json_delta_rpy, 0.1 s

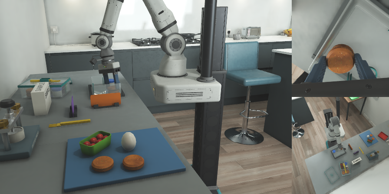R 376 53 40, -13 12 -98, 75 -64 -18, 55. Base. Camera 291 1267 383, -7 -95 -32, -100 7 -2

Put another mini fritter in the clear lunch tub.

{"arm": {"grip": 0.54}}
